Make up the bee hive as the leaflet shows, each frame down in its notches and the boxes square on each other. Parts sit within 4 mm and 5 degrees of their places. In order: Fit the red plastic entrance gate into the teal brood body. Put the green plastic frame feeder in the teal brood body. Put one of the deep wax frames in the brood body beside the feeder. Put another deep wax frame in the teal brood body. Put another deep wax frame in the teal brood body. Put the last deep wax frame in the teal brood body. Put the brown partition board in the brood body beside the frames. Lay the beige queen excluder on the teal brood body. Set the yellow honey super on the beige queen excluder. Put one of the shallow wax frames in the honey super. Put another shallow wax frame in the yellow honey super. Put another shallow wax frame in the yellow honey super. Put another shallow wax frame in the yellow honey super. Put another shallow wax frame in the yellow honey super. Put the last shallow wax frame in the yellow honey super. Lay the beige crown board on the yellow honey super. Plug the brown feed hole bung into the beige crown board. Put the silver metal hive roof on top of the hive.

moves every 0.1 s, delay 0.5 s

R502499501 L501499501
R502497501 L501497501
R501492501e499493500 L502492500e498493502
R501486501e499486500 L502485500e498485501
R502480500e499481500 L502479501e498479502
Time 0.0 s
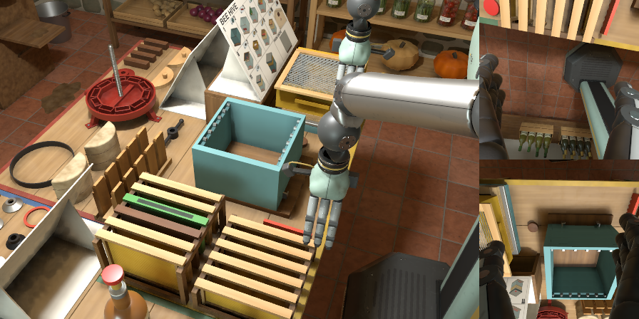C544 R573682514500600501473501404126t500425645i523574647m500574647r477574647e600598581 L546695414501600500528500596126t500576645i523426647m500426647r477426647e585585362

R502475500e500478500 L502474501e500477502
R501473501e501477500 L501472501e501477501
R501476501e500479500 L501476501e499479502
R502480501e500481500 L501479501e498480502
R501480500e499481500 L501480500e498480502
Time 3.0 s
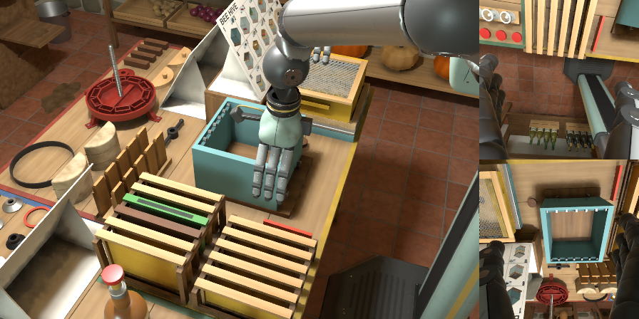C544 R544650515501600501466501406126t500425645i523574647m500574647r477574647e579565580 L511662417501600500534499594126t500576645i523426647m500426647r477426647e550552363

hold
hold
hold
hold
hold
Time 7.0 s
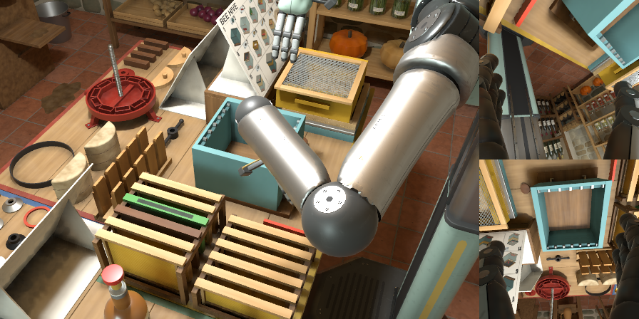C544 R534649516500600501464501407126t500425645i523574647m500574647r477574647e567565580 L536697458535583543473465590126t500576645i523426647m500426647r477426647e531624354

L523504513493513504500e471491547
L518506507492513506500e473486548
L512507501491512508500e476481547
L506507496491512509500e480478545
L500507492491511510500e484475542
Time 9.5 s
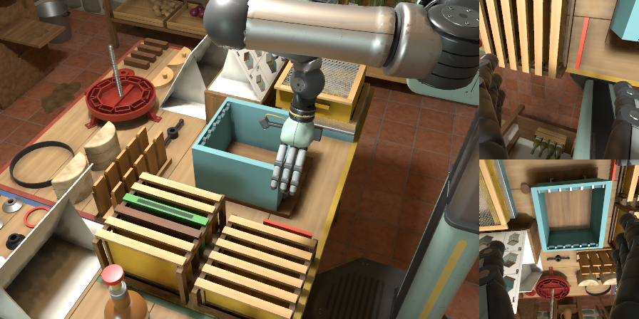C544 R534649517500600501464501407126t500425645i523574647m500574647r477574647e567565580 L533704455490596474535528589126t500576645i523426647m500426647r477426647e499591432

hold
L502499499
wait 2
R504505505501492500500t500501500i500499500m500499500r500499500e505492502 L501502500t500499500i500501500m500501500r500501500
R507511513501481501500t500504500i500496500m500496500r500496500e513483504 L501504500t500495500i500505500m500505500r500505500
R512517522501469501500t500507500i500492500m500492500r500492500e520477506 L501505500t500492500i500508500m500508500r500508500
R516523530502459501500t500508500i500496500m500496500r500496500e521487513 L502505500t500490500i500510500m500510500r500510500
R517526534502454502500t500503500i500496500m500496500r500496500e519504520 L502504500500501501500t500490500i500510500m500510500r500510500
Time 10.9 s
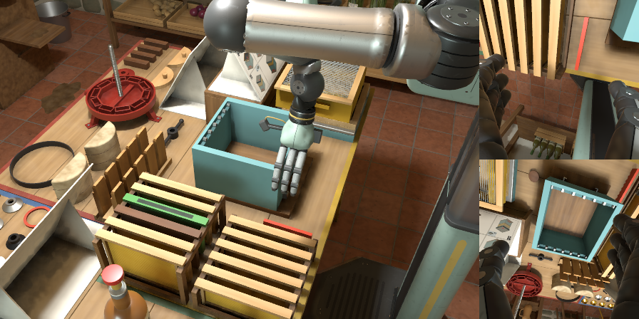C544 R540660530497600503525504403116t500433646i523567647m500567647r477567647e577558586 L533707455490596474535528589109t500565645i523438647m500438647r477438647e499594433

R517525532501455503500t500499500i500501500m500501500r500501500 L502509499t500492499i500511500m500511500r500511500
R516523530501457503500t500507501i500497500m500497500r500497500e542520522 L501508499t500491499i500511500m500511500r500511500
R514523529500458503500t500501500i500500499m500500499r500500499e542520518 L501507499t500491500i500512500m500512500r500512500
R513522528500460503500t500504501i500499500m500499500r500499500e541525515 L501507499t500490500i500512500m500512500r500512500
R513522529500461503500t500498500i500502500m500502500r500502500e542528513 L500506499t500490500i500512500m500512500r500512500
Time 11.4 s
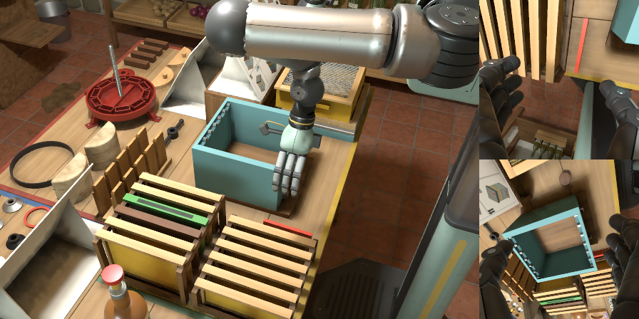C544 R548674548492600503588508454110t500435645i523563647m500563647r477563647e593571602 L533711455489596474536528589086t500556646i523452647m500452647r477452647e499597434

R513523530500459503500t500498499i500501500m500501500 L500506499t500490500i500512500m500512500r500512500
R513522529500460504500t500498499e534523505 L501504499t500490500i500512500m500512500r500512500
R513524528500461504500e528523503 L501504498t500489500i500512500m500512500r500512500
R512526525500464503500e517521502 L500504498t500488500i500508500m500508500r500508500
R509527518500473502500e506519501 L500505498t500488500i500506500m500506500r500506500
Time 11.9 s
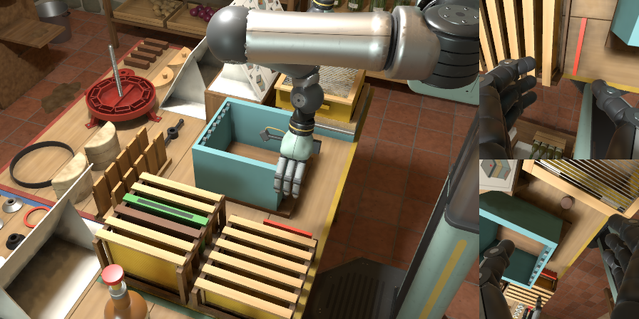C544 R555688565489599494594513531107t500437646i523562647m500562647r477562647e617584612 L533715455490596475535527589057t500544645i523469647m500469647r477469647e500600434

R505526509501486501500e497514499 L500506499t500487500i500505500m500505500r500505500
R502518503e493508500 Lt500487500
R500507499500499500500e495502500 L501501498t500493499i500502499m500502499r500502499
Re498500500 Lt500493497i500504498m500504498r500504498
R501498499 Lt500498500i500500499m500500499r500500499
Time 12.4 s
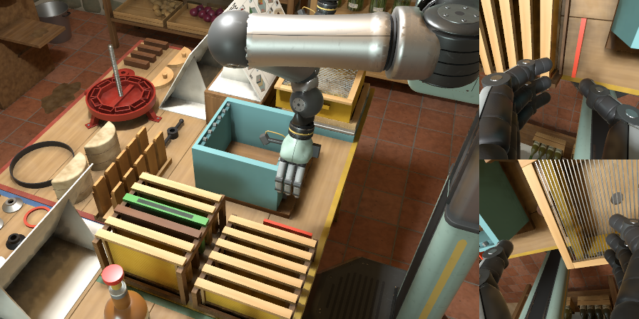C544 R562704582492598485548517586110t500435645i523563647m500563647r477563647e630596614 L533718455489596475535527589024t500528645i523486647m500486647r477486647e500603434

Lt500496500i500499500m500499500r500499500
R501499499 Lt500495499i500502500m500502500r500502500
Lt500489495i500506498m500506498r500506498
R501498497 L499500498t500486493i500508497m500508497r500508497
Lt500503502i500498501m500498501r500498501
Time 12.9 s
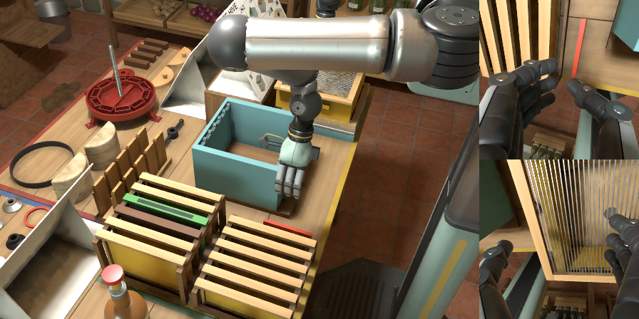C544 R563709583492599485544517588110t500435645i523563647m500563647r477563647e629598614 L533720455489596475535527589007t500516644i523491646m500491646r477491646e500604434

Lt500505504i500494502m500496502r500494502
L501499499
Li500497501r500497501
L501502499m500499500
L504512499
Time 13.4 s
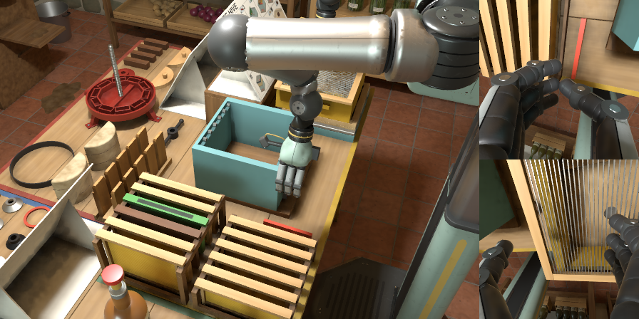C544 R563709582492599485544517588110t500435645i523563647m500563647r477563647e629598614 L533720455489596475535527589000t500507641i523496644m500493645r477496644e500604434

L506523498499501500500t500502500i500498500m500498500r500498500
L507533498t500505500i500495500m500494500r500495500
L507540499499501499500t500508500i500492500m500492500r500492500e508538499
Re498501500 L504543499e510546488
L501542497e511542487
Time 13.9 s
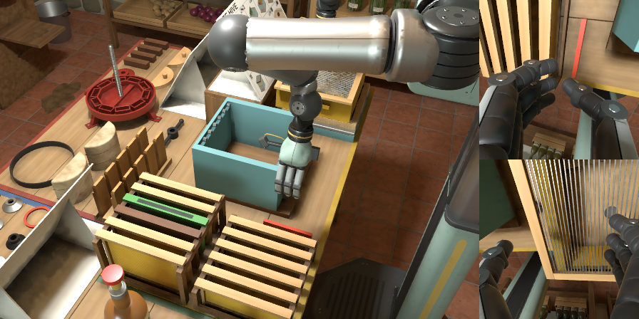C544 R563709582492599485544517588110t500435645i523563647m500563647r477563647e629598614 L533721455489596475535527589005t500513645i523489647m500490647r477489647e500606435

L500537497e510533490
L500529498e510528490
L500523498e509523491
L500519499e508519492
L500517499e508517492
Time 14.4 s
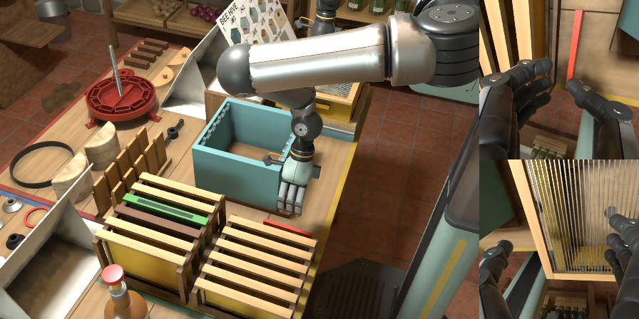C544 R563709582492598485544517588110t500435645i523563647m500563647r477563647e629598614 L536741455490596473537529588020t500519645i523482647m500482647r477482647e505626433

L501513498t500497500i500502500m500502500r500502500e506512495
L501507498t500494500i500505500m500505500r500505500
L500502499m500505500
Lt500494500i500505500m500505500r500505500
Lt500494500i500505500m500505500r500505500
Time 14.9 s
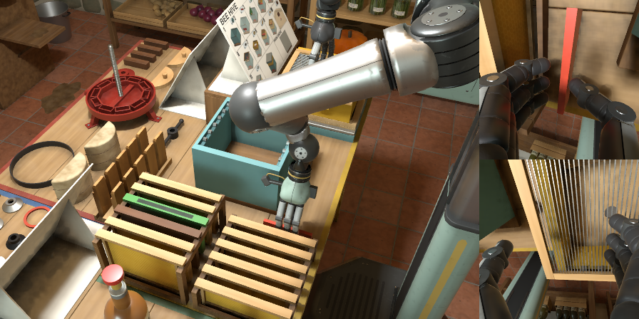C544 R563709582492599485544517588110t500435645i523563647m500563647r477563647e629598614 L536756455490596473537529588022t500521645i523481647m500481647r477481647e510638429

Lt500494500i500505500m500505500r500505500
Lt500499500i500505500m500506500r500505500
L500498499t500493496i500503498m500504498r500503498
L500490499t500483491i500507496m500508496r500507496
L501480499t500474486i500511495m500511495r500511495
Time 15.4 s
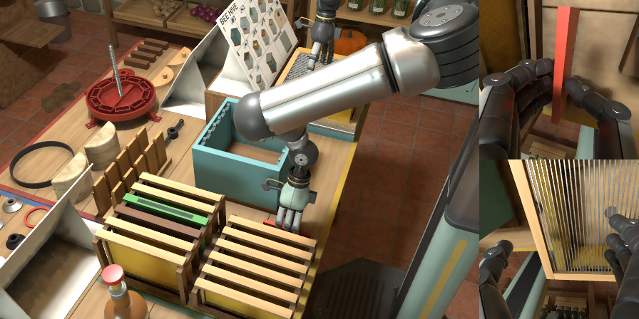C544 R563709582492599485544517588110t500435645i523563647m500563647r477563647e629598614 L536759454490596473537528588010t500515645i523486647m500487647r477486647e511640428

L502469500t500474486i500511495m500512495r500511495
L502460500
L501450501t500476487i500512495m500512494r500512495e486468503
L501443500e483450515
L501439500e484438520
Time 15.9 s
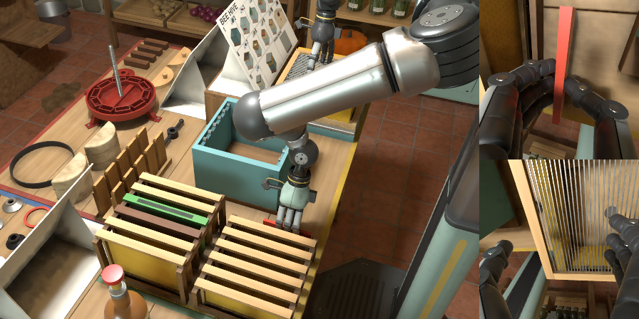C544 R563709582492599485544517588110t500435645i523563647m500563647r477563647e629598614 L535755454490596474537528589005t500512645i523489646m500490646r477489646e509637427

L501438500500499500500e489436517
L504445504500494500500e495441517
L507456509500487500500e499455514
Re497500500 L512475517500478500500e503472517
L515490525501469500500e505486519
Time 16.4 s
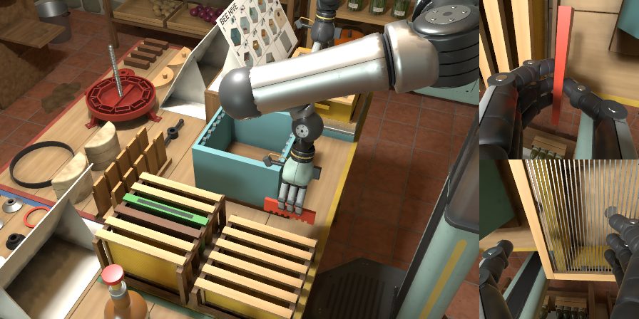C544 R563709582492599485544517588110t500435645i523563647m500563647r477563647e629598614 L536726455490596474537528589004t500511645i523489646m500489646r477489646e501615431

L517498531502463501500e503501516
L519501534502460501500e503512511
L519502534502458501500
L519502533503458501500
L520502533503458501500
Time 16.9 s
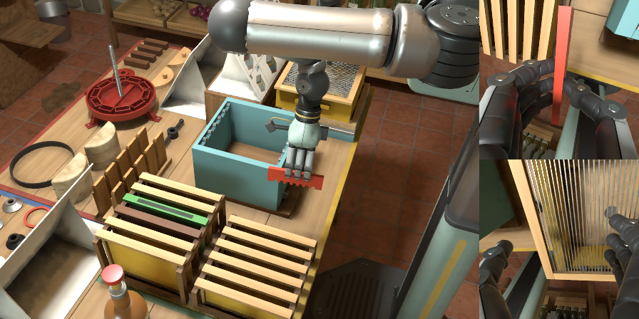C544 R563709582492599485544517588110t500435645i523563647m500563647r477563647e629598614 L540707463497596473506527596004t500511645i523489646m500489646r477489646e501594440

L519505532503459501500
L517512528502464501500
L514523522502472501500
L509540514502482501500
L504555506501491500500
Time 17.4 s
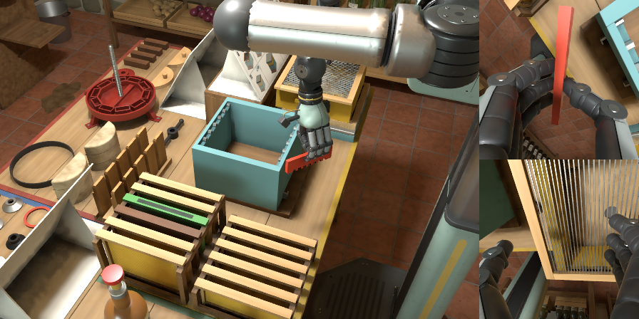C544 R563709582492599485544517588110t500435645i523563647m500563647r477563647e629598614 L550708480512597480441523578004t500511645i523489646m500489646r477489646e502603444

R500499498 L501561501501497500500
L500563498
L500554498
L500545498
L500531499
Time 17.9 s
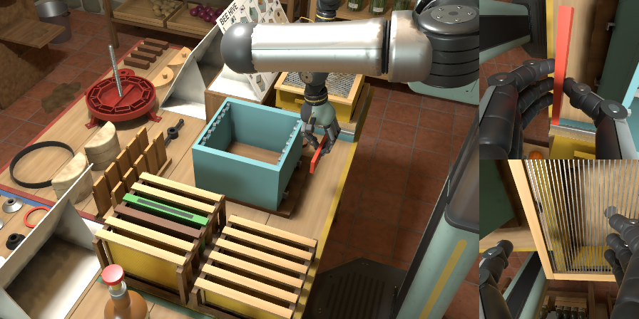C544 R563709582492599485544517588110t500435645i523563647m500563647r477563647e629598614 L557726494519598491409521537004t500511645i523489646m500489646r477489646e507620447

L500521498500500501500
L501515499
L500512498t500483492i500508497m500509497r500508497
L500507498t500495498i500503499m500503499r500503499
Lt500501500i500499500m500499500r500499500
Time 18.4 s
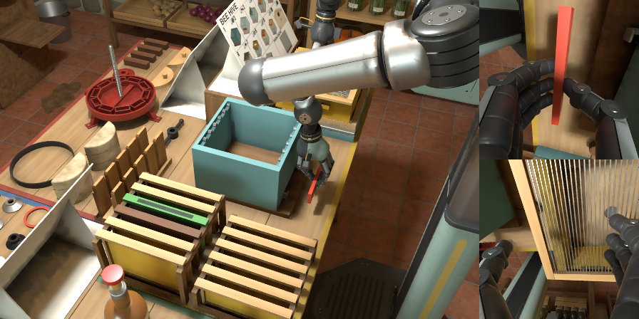C544 R563709582492599485544517588110t500435645i523563647m500563647r477563647e629598614 L557752494519598492409521537004t500511645i523489646m500489646r477489646e515637449

hold
Lt500501500i500499500m500499500r500499500
hold
Lt500503500i500497500m500497500r500497500
Lt500508500i500493500m500493500r500493500
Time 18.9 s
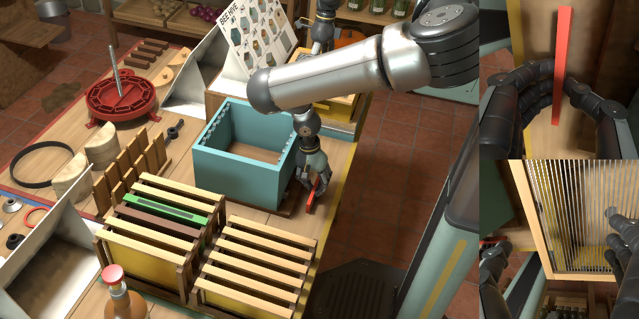C544 R563709582492599485544517588110t500435645i523563647m500563647r477563647e629598614 L557759494518598491409520537006t500512645i523489646m500489646r477489646e517640449

L501497499t500510500i500492500m500492500r500492500
L501489499t500507500i500495500
L500481499501498500500m500497500r500497500
L501479498501493501500t500501500i500499500
L502483497501487503500
L502490496503477506500
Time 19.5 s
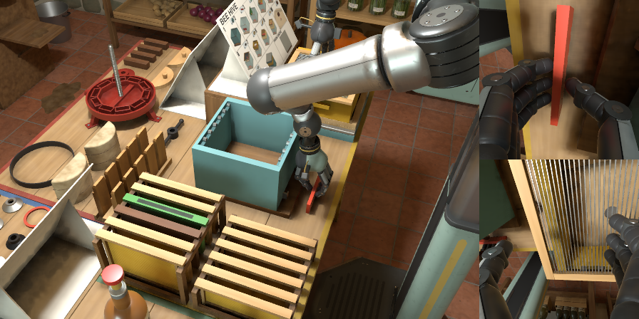C544 R563709582492599485544517588110t500435645i523563647m500563647r477563647e629598614 L557759494518598492409520537020t500519645i523482646m500482647r477482646e517640449

L503496495504467508500e497508478
L503498495505462509500e501512479
L504499495506460510500e505517481
L504499495506458511500e509520485
L504499495505458510500e514523491
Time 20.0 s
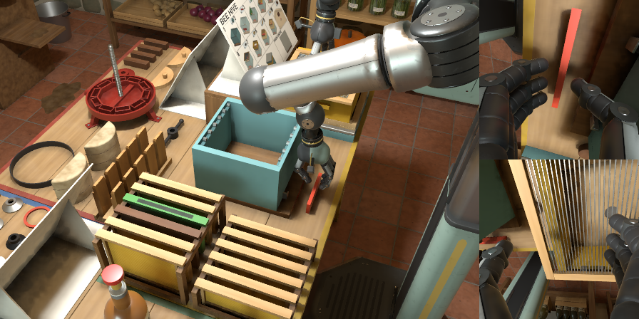C544 R563709582492598485544517588110t500435645i523563647m500563647r477563647e629598614 L558750493514599498402514517026t500523645i523479646m500479647r477479646e513637443

L504498496505460510500e518524496
L504499496505464509500e520525500
L503499497504472507500e518521502
L502499498502482505500
L501499499501491503500
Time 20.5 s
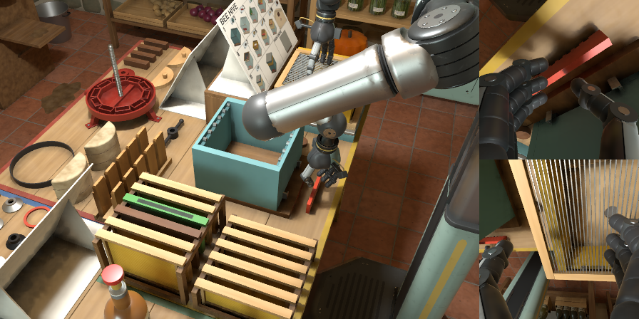C544 R563708582492599485544517588110t500435645i523563647m500563647r477563647e629598614 L559749491492599510417499444026t500523645i523479646m500479647r477479646e516647434

hold
hold
hold
Lt500506502i500494502m500495502r500495502
Lt500528503i500472503m500472503r500472503
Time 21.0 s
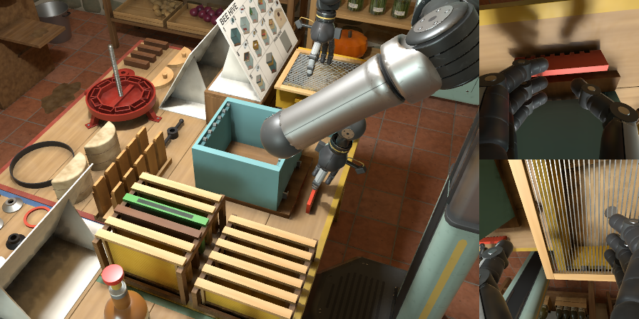C544 R563709582492598485544517588110t500435645i523563647m500563647r477563647e629598614 L559749491476597509450496413026t500523645i523479646m500479647r477479646e524657434

Lt500554497i500443496m500443496r500443496
Lt500566484i500435486m500439488r500435486
Lt500554479i500448480m500455485
Lt500535480i500470483m500471484r500472484
Lt500518487i500486490m500482488r500484489
Lt500509492
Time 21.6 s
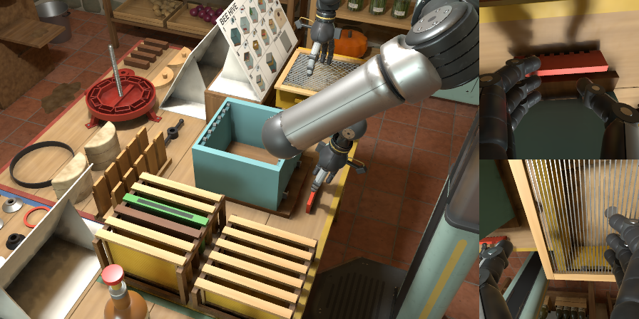C544 R563709582492599485544517588110t500435645i523563647m500563647r477563647e629598614 L559749491476597509450495414098t500556648i523440649m500440649r477440649e525657434

hold
Lt500502498m500500499r500499499
L500505499t500497503i500504503m500505503r500504503
L499515499501499500500t500493507i500508505m500508505r500509505
L499519499t500490509i500511507m500509506r500511507
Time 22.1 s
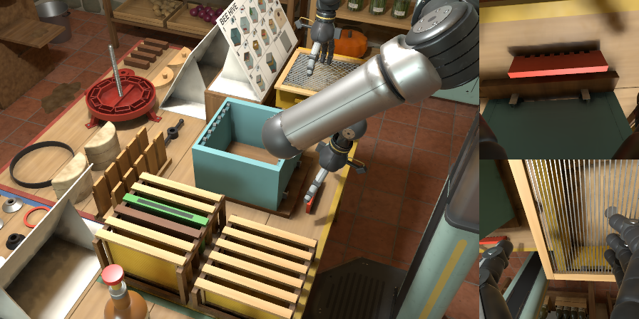C544 R563709582492599485544517588110t500435645i523563647m500563647r477563647e629598614 L559749491476597509450495414126t500599628i523399630m500400630r477399630e525657434

L499519499501499501500t500489509i500511507m500511507r500511507
L500516499t500494504i500509505m500504502r500504502
L501513499t500494504i500502501m500503501r500503501
L501508499i500503502m500503502r500504503
L501503499t500499501i500501501m500501501r500502502
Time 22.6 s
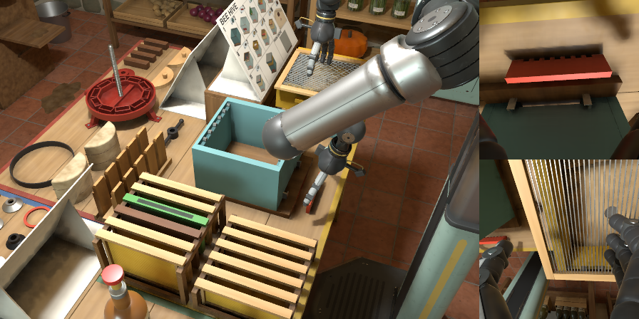C544 R563709582492599485544517588110t500435645i523563647m500563647r477563647e629598614 L559754491476597509451496413126t500596631i523406634m500406634r477406634e525657434

Lt500496502i500504502m500503501r500503502
Lt500499501i500502501m500501501r500502501
Lt500496503i500504503m500504503r500505503
Lt500493505i500507505m500507505r500508505
Lt500490506i500510506m500510506r500510506
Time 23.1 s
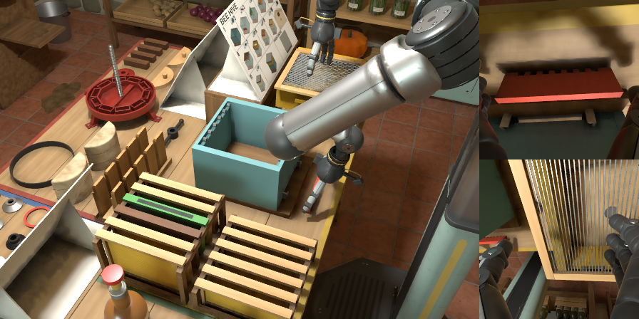C544 R563709582492599485544517588110t500435645i523563647m500563647r477563647e629598614 L559761491475596509451496413126t500588637i523413639m500413638r477413639e526658434

Lt500488505i500511505m500511505r500511505
Lt500489504i500512503m500510504r500511504
Lt500504498m500509502r500498499
Lt500505498i500501501m500503501r500498500
Lt500499501i500500501m500503501r500501501
Lt500488505i500506502m500507502r500509504
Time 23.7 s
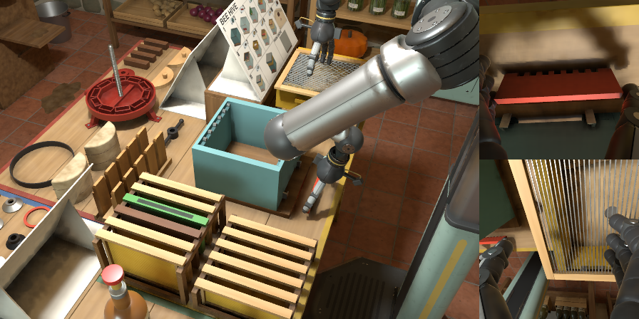C544 R563709582492599485544517588110t500435645i523563647m500563647r477563647e629598614 L559761491475596509451496413126t500580642i523422645m500422644r477422644e526658434

Lt500484507i500510502m500510502r500511505
Lt500487505i500508501r500510504
L501495499t500487505i500506500m500506500r500514506
L500488499i500504500m500504500r500516506e497496500
L499479500r500517506e496495499
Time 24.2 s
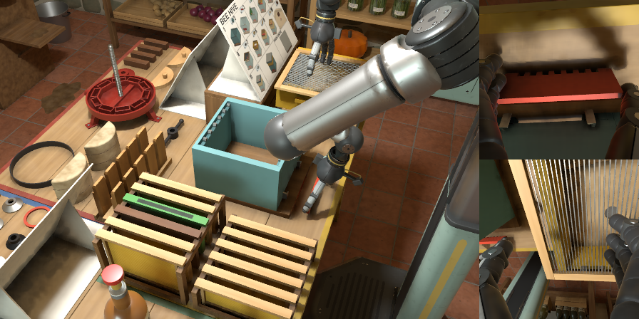C544 R563709582492599485544517588110t500435645i523563647m500563647r477563647e629598614 L559761491475596509451496413126t500580642i523431647m500431647r477421644e526658434

L499471501r500518506e497497498
L494474504501500502500
L487481510502500504500
L483490515502501506500
L480496517502501507500
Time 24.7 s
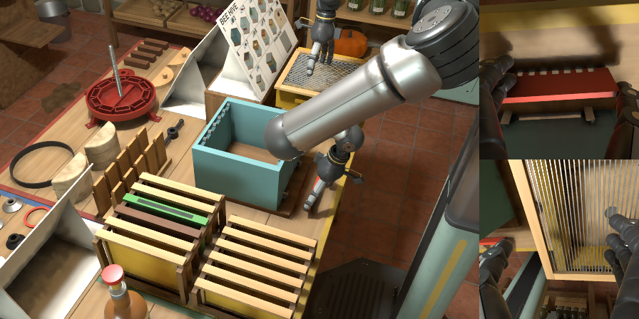C544 R563709582492598485544517588110t500435645i523563647m500563647r477563647e629598614 L559757491475596509451496413116t500576644i523442649m500442648r477420644e525657434

L481499516502500506500
L483500513502501505500
L489499508502501504500
hold
Lt500490504m500501500r500519507
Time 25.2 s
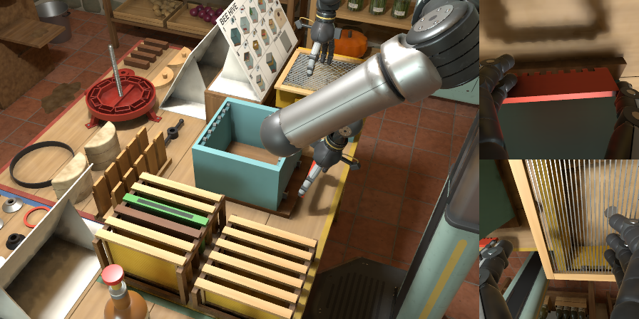C544 R563709582492599485544517588110t500435645i523563647m500563647r477563647e629598614 L551747498468594513451495413116t500576645i523442649m500442648r477420644e524654436

hold
hold
L499501500499500499500
L496502501498500498500
L495503501498499498500
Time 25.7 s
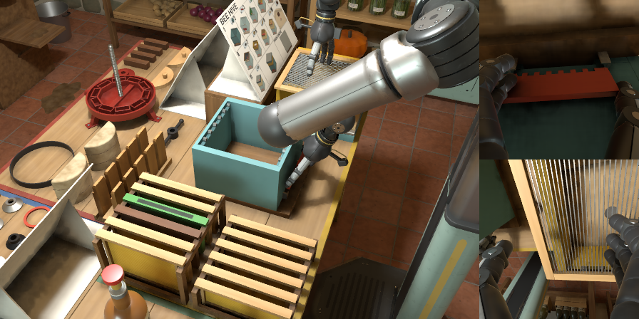C544 R563709582492599485544517588110t500435645i523563647m500563647r477563647e629598614 L546747502463592515450494413116t500576644i523442649m500443648r477421644e523653438

L495504501498499498500
L496506500499500498500
L497507500
L496508499500501499500
L496511499499501498500e498497504
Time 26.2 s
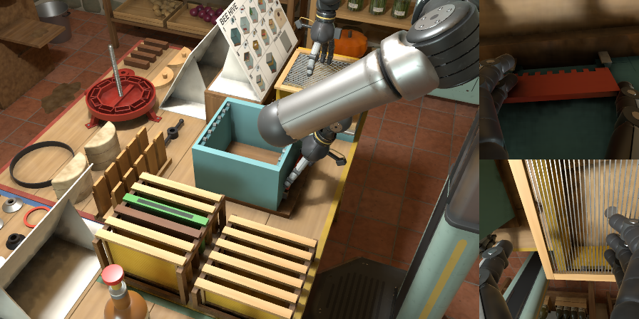C544 R563709582492599485544517588110t500435645i523563647m500563647r477563647e629598614 L545748502466593512451493413117t500577644i523442649m500443648r477422644e523653439

L496514499499501497500t500483506r500513505
L496515499499501497500t500484506r500512505
L496515498t500488505i500497499m500497499r500510504
L497510499501501498500t500490505i500496499m500496499r500512505
hold
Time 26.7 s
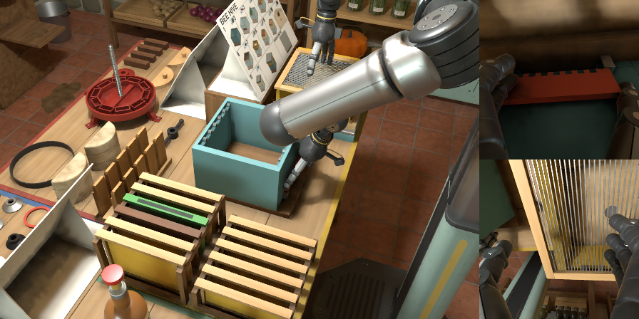C544 R563708582492599485544517588110t500435645i523563647m500563647r477563647e629598614 L544751503468594510451493413119t500579643i523442649m500443648r477421644e523652440

hold
Lt500490504i500501500m500501500r500511505
L498500499t500489504r500512505
L499499499t500488504i500502500
L499499498t500488504i500502500m500502500r500514506
